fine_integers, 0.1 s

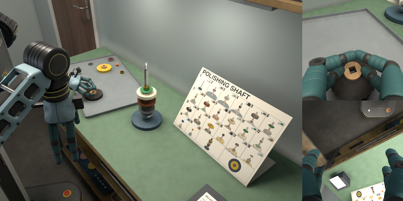R 338 -333 352, 0 0 -100, 0 100 0, 112, tips 19 -66 131, 19 66 131, -19 66 131, -19 -66 131. L 374 334 47, 86 -9 -50, -10 -100 0, 0, tips 19 9 125, 19 -1 121, -19 -22 130, -19 23 130. Base. Camera 453 -816 812, 16 78 -60, 98 -20 0
33813,-33301,35232,0,-31402,-16,11170,1859,-6585,13115,1857,6570,13121,-1857,6570,13121,-1857,-6570,13121,37389,33416,4676,26730,-1341,15481,0,1860,898,12453,1857,-61,12110,-1857,-2217,12951,-1857,2274,12956,0,0,0

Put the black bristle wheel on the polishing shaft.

33808,-33279,35249,1,-31395,7,11170,1859,-6583,13116,1857,6567,13123,-1857,6567,13122,-1857,-6567,13122,37351,33381,5360,26734,-1360,15433,0,1860,198,12253,1857,739,11810,-1857,1282,11251,-1857,-1226,11256,-14,11,-1
